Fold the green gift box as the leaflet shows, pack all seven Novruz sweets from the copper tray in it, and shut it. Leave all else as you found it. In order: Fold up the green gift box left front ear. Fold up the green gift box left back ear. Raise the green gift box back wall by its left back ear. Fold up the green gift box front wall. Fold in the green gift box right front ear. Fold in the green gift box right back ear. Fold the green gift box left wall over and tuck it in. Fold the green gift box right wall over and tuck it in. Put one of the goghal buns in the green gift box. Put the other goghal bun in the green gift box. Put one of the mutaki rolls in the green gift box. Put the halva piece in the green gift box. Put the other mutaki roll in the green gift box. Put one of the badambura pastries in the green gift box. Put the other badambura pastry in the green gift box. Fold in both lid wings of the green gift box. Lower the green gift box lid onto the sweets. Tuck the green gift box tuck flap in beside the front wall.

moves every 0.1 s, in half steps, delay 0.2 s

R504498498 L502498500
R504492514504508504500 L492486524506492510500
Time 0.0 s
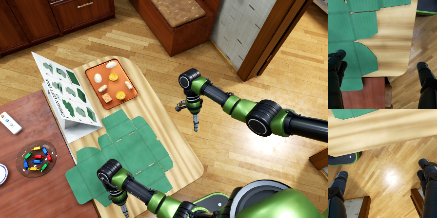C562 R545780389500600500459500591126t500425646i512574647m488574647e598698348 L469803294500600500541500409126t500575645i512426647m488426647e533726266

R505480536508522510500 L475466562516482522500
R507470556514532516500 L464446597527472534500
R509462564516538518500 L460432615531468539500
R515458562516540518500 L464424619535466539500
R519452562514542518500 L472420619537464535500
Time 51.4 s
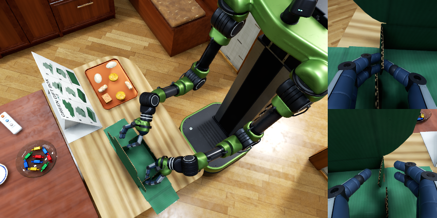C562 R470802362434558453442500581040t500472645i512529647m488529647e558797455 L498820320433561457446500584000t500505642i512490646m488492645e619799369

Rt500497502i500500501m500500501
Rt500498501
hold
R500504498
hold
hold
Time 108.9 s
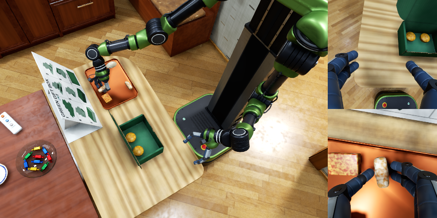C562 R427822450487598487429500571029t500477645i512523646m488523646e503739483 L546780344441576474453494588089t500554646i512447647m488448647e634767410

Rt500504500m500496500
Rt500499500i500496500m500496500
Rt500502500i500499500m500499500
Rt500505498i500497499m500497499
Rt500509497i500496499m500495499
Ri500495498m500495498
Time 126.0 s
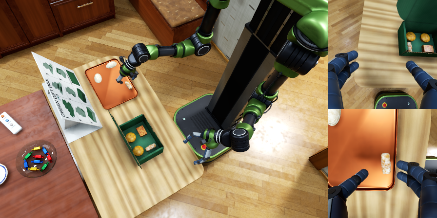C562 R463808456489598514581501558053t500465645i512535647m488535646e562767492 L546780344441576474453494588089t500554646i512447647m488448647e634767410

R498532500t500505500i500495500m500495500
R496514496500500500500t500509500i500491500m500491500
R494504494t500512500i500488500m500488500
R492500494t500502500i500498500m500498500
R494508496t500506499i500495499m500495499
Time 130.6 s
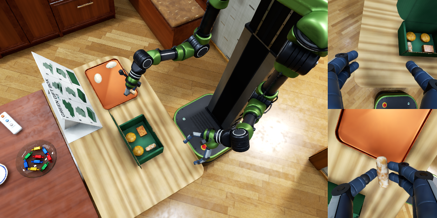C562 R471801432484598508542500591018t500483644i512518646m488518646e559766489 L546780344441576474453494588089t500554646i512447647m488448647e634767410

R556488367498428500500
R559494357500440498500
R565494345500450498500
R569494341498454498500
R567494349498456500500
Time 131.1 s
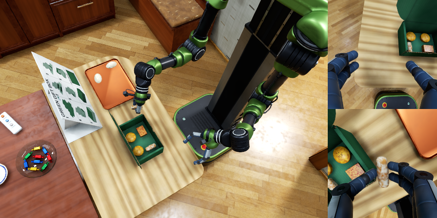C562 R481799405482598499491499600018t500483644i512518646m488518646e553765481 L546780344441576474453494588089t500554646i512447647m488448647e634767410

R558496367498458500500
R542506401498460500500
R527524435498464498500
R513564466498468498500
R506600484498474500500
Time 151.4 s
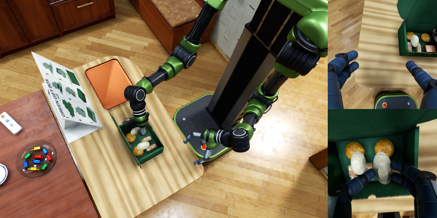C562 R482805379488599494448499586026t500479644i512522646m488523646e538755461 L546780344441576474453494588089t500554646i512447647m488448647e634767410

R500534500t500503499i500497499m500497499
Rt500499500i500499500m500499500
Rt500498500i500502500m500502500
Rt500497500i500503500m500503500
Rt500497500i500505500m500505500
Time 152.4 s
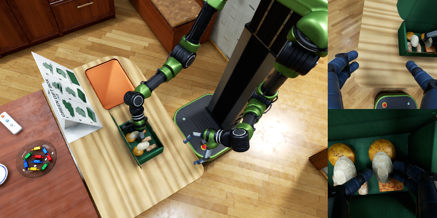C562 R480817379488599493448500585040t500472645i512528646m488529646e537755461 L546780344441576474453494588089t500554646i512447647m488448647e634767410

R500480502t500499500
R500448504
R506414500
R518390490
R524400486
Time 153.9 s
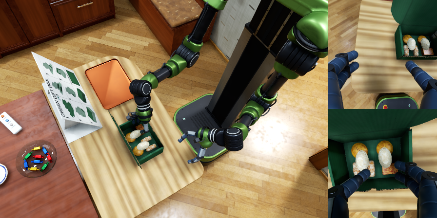C562 R485795381478596486447500585044t500469645i512530646m488530646e542758465 L537778345440576474457497590086t500552646i512448647m488449647e632767406

R455430547481474542500t500496500i500504500m500504500 L360482501486522498500t500495500i500504500m500504500
R425426535487462538500t500493500i500507500m500507500 L364486491486522498500i500504500m500504500
R402428524491456534500t500496500i500504500m500505500 L368490482486522498500t500495500i500504500m500504500
R392440502493452530500t500492500i500508500m500508500 L375492470486524498500t500488499i500509499m500509499
R394458480496450526500t500496500i500504500m500504500 L381496464488530498500t500499500i500501500m500501500
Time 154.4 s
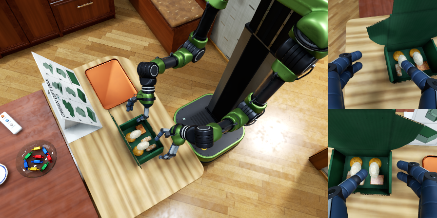C562 R476781390453581465435495576056t500463645i512536646m488536646e552764478 L507774345438574475471507595073t500545646i512455647m488455647e613765390

R397484456500446518500t500495500i500505500m500505500 L385504454490540496500t500504500i500499500m500499500
R403506442506446510500t500498500i500502500m500502500 L395516452492546494500t500506500i500498500m500497500
R431532453506460500500 L431534463498538494500t500503500i500499500
R468548475504476492500 L470548483506524494500i500501500m500501500
R494550494502488488500 L500550496510514494500m500501500
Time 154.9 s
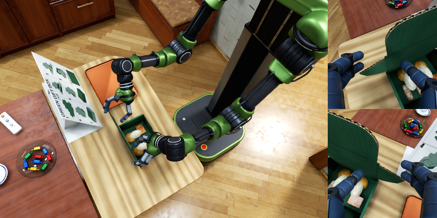C562 R454776383459575448413485547068t500457645i512542646m488542646e533756469 L482776337435575486496515599068t500543645i512458647m488458647e590755376

R506538504500496488500t500503500i500497500m500497500 L510538502512504494500i500503500m500503500
R508522506500514488500t500506500i500496500m500495500 L510520504510488496500t500494500i500504500m500504500
R506508506498532490500t500513499i500491500m500490500 L508508504510468498500t500491499i500506499m500506499
R506498506496544492500t500501500i500499500m500499500 L508500504508456498500t500495500i500504500m500504500
R508494506496550494500t500506500i500495500m500495500 L508496506508450500500t500495500i500505500m500505500
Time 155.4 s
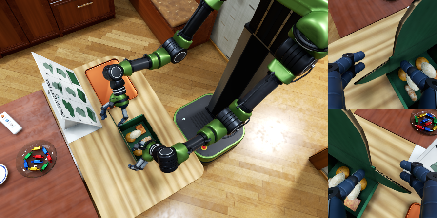C562 R452784381467578447411492544062t500460645i512539646m488539646e526752466 L481784336438578494501508600064t500541645i512460647m488460647e585751371

R510492506496552496500t500505500i500496500m500496500 L510494508504448502500t500491498i500509499m500509499
R510494506498554498500t500508499i500493500m500493500 L510496510502446502500t500487497i500511498m500512498
R512496506500554500500t500509498i500493499m500493499 L510498510500446502500t500490498i500507499m500509499
R512496506500554502500t500509498i500493499m500492499 L508498510500446502500t500492499i500506499m500508499
R514496504500550502500t500507499 L508500510500448502500t500498501i500501501m500503501
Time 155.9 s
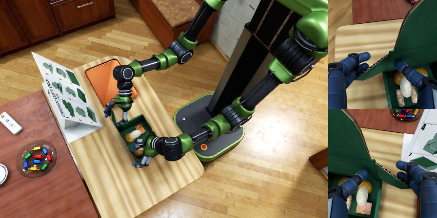C562 R454783383453579460432496573048t500467645i512532646m488533646e534757469 L483783336444579475466505594042t500529643i512472645m488469645e591757378

R516496504498548502500t500503500m500495500 L506498512500450500500t500503502i500497501m500499501
R518496502498548500500t500499501i500500501m500498500 L508496516500452500500t500507502i500494501m500496501
R524496502498544500500t500500502i500498501m500502501 L510494520500458502500t500499502i500502501m500499501
R534494505496522498500t500502502i500497501 L519494528502480504500t500497501
R544494509492496498500t500500501i500499500m500498500 L527494534504502508500t500498500i500501500m500503500
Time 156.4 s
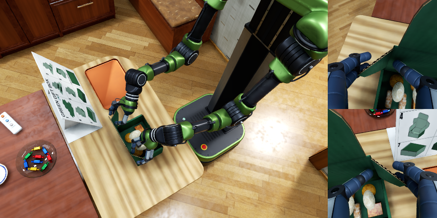C562 R456783384442579479462496592037t500474644i512527646m488529646e542760470 L485783338456579458435504575042t500529645i512471646m488469646e595760385

R550498503492480502500t500506498i500495499m500491499 L525498546502518510500t500492497i500505499m500510498
R552502489492476506500t500509497i500493498m500488498 L517504554498522510500t500499500i500501500m500502499
R548506483t500509497i500493498m500488498 L507504552496518506500t500496500i500504500m500505499
R538506483t500495502i500503501m500495500 L501504540t500492498i500507498m500509498
R522504490i500504501 L500502524t500486495i500512497m500513497
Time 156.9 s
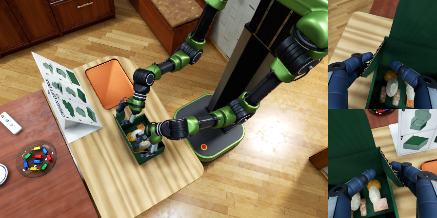C562 R465783383442577474459500591027t500481643i512522646m488528646e548762474 L488783346450577460437500578034t500523644i512475646m488469647e602763390

R512502494500498500500i500504501m500500501 L498502512t500505501i500501500m500505500
Li500499501
Lm500497502
Li500499500
Ri500499500m500497499
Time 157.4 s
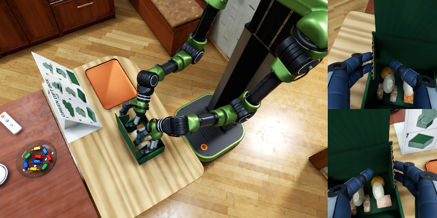C562 R468783382442576472457500590035t500475646i512527647m488527647e550763475 L488784350449576460439500579031t500523645i512475647m488476646e604764391

Ri500498500m500496499 Li500501500
Li500502500
Rt500506500i500499500m500498500 Lt500495500i500501500
Rm500499500
Lt500495500
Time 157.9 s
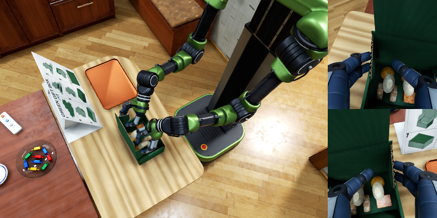C562 R468784382442576472456500590035t500475646i512527647m488526647e550763475 L488784350449576460439500579036t500526645i512473647m488474647e604764391

Rt500506500 Lt500495500
Rt500506500 Lt500495500
Rt500506500 Lt500495500
Rt500506500 Lt500495500
Rt500506500 Lt500495500
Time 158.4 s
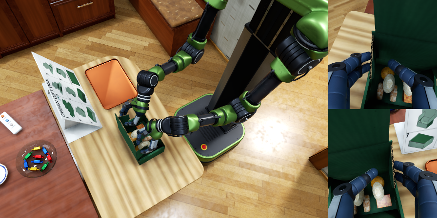C562 R468784382442576472456500590026t500484646i512527647m488527647e550763475 L488784350449576460439500579028t500518645i512473647m488474647e604764391

Rt500506500 Lt500495500
Rt500506500 Lt500495500
Rt500502499i500498499m500497499 Lt500495500
Rt500506496i500493498m500492498 Lt500495500
Rt500512492i500487496m500486496 Lt500495500
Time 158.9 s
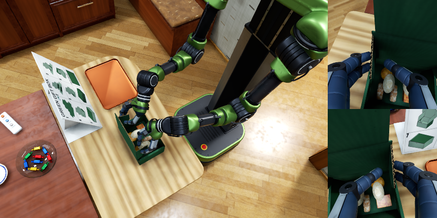C562 R468784382442576472456500590017t500492646i512527647m488527647e550763475 L488784350449576460439500579020t500511645i512473647m488474647e604764391

Rt500517490i500483495m500482495 Lt500497498i500505499m500505499
Lt500491495i500511497m500511497
Rt500509496i500486496m500489496 Lt500486491i500516495m500517495
L502498502t500485491i500517495m500516495
Rm500489496 Lt500489494i500516495m500513496
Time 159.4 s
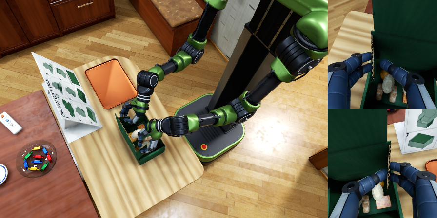C562 R468784382442577472457500590000t500503639i512520645m488518645e550763475 L488784350449576460439500579008t500502643i512476646m488478646e604764391

Rt500509495m500488496
Ri500486496
Lt500490495
hold
Li500515495
Lm500512496
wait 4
R504500502500498500500 L504500500500502500500
R504504504500496500500 L508502498500504500500
R506506508500494500500 L512506496500506500500
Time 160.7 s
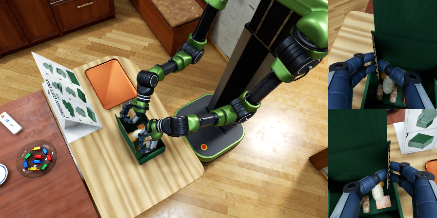C562 R468784382442577472457500590000t500503640i512519646m488517645e550763475 L488784350449577460439500579000t500497641i512479646m488483645e604764391

R510512510498492500500 L514510500500506502500
R520518514494492504500 L522516508500506508500
R530528519488490508500 L532524515498508516500
R540538525484490510500 L542536523496510520500
R547550529480488512500 L547546527496510522500
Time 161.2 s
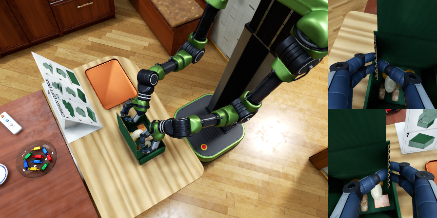C562 R470785383442575469453500588000t500503640i512519646m488518645e551764477 L491785350447576462442500581000t500497641i512481645m488483645e607764392

R545558529480488512500 L545556527496512522500
R539562527482488512500 L540560525496512522500
R532566523486492510500 L534564521496510518500t500490494i500513497m500513495
R528566519490494506500 L528564519498506512500
R520550514 L520548514
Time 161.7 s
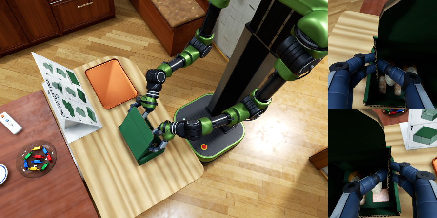C562 R478793389438565456446506584000t500503640i512519645m488517645e563767489 L499793355433565464448494585000t500497641i512481645m488483645e622767399

hold
R506512504498498500500
hold
hold
R502502500
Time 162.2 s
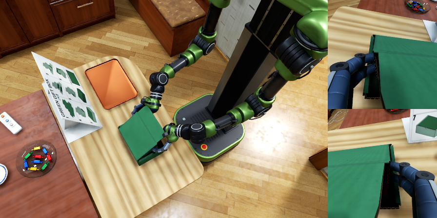C562 R481801391437561452444508583000t500503640i512519645m488517645e568767494 L503801357429561465450492586000t500498641i512481645m488484645e628767402

Lt500494497i500506499m500506498
Lt500499500i500501500m500501500
Lt500502500i500499500m500499500
Lt500503500i500498500m500498500
Rt500511494m500488496 L500500502
hold
L512498506
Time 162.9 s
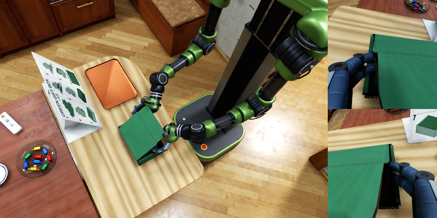C562 R481801391437560451444508583000t500503640i512518645m488517645e568767494 L503801357429561465451492587004t500500642i512478646m488481646e628767402

L534494515m500500499
L558490519
L574486519m500501499
L570470493506506498500t500504504i500503501m500498501
L553446451518514490500
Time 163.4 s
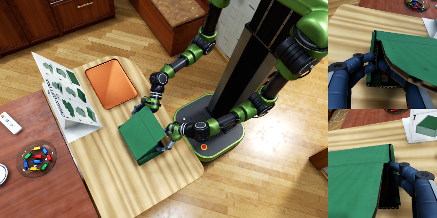C562 R481801391437560451444508583000t500503641i512518645m488517645e568767494 L509800359429561465451492587006t500501642i512478646m488479645e632767404

L528420415528522483500i500503501
L506404400534526477500i500504501
L480404416537524471500i500505500
L449414449541520465500i500505500
L420438489539514463500i500506500
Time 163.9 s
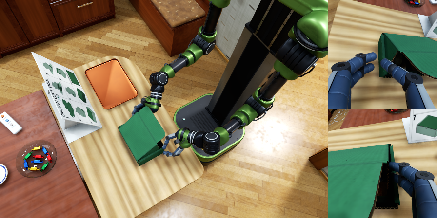C562 R482801391437560451444508582000t500502641i512518645m488517646e568767494 L517787348432571485461482590009t500505646i512482647m488478646e627767401

L398466526529510469500i500505500
L385492558520506478500i500506500
L377512582512502486500i500506500
L400532586508500490500i500506500
L445554575i500506500
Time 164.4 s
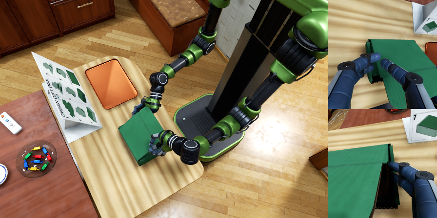C562 R482801391437561451444508582000t500502641i512518645m488517646e568767494 L498779350449586508463470588005t500505646i512489647m488478646e601761380

Rt500506497i500494499m500493498 L485558550502500498500t500495497i500504498m500504499
Rt500501500i500500501m500499500 L504542526t500488493i500508495m500510497
Rt500499500i500502500m500501500 Lt500482489i500513492m500516495
Rt500497500i500502500m500502500 Lt500483490i500514493m500514495
Lm500509497
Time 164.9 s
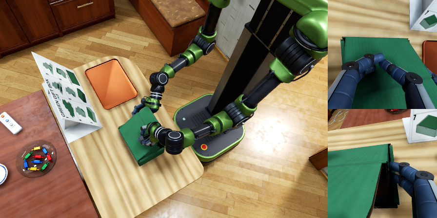C562 R482801391437561451444508582000t500502642i512519646m488519646e568767494 L489788362452587510462469587000t500501643i512495646m488483645e596760383

Lt500508504i500501501m500498503
hold
Ri500500499m500500499 Li500501501m500498503
R508496508 Lt500504502m500500502
R520496520i500500499m500499499 Lm500501502
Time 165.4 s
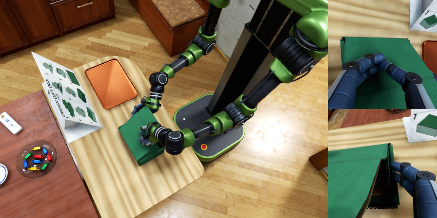C562 R482802391437561451444509582005t500499641i512521646m488521646e568767494 L489788362452587510462469587000t500502644i512495646m488489645e597760383

R537492539 Lm500502501
R553486557 Lm500503501
R559478571504496504500t500498500m500501500 Lm500504501
R555472579512486510500t500489502i500500501m500500501
R546464585520478516500t500483503i500501501m500502501 Lt500497499i500504499m500503499
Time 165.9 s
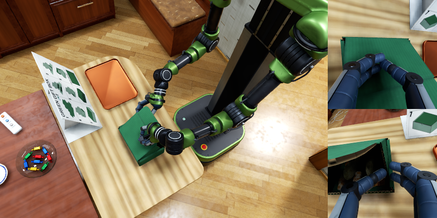C562 R488800398438561451444508582005t500499641i512521645m488521645e573767499 L489789362452587510462469587000t500504645i512496647m488492646e597760383

R536456591522474520500t500484503i500499501m500500501 Lt500491495i500508496m500507496
R547450557531470529500t500488502i500500501 L504504504t500486493i500512494m500510494
R576444493543464543500 L508510506t500486492i500512493m500511494
R597444434553460557500t500495501i500502501m500501500 L514518508t500483490i500515492m500513493
R600448406557458565500 L516524510
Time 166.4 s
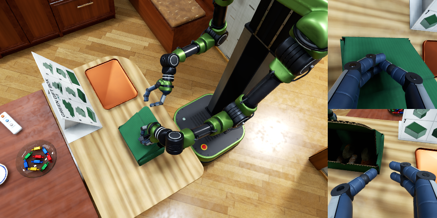C562 R498792413437560450431487571024t500481645i512521646m488522646e586765509 L489789362452587510462469587000t500501643i512497646m488496645e597760383

R590458406557458569500t500496500i500503500m500502500 L516522508m500512494
R576470417559458569500t500497500i500502500m500502500
R563480433559456569500t500497500i500503500m500503500
R547486449559456569500t500498500 L504500502
R521496458555460561500t500498500i500502500m500502500
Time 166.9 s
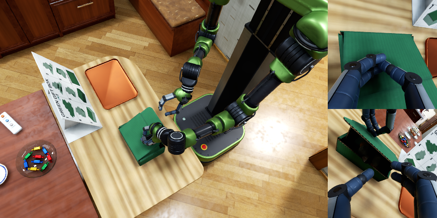C562 R516783395426548452435431532031t500475645i512524647m488524647e574766508 L492793363452587510462469587000t500500643i512498646m488497644e599761385

R487512460547468543500
R467520467532478525500
R470516479518488512500
hold
hold
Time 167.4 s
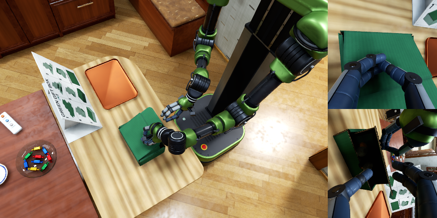C562 R517784386424538448461409490036t500473645i512526647m488526647e569767496 L492793363452587510462469587000t500500643i512498646m488497644e600761385

hold
R502500502
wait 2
R484502490502500498500t500501500i500499500m500499500
R468506479502498498500t500505499i500495499m500496499
R462506475502498496500t500503500i500496500m500497500
R468506479502498496500t500504500i500495500m500495500
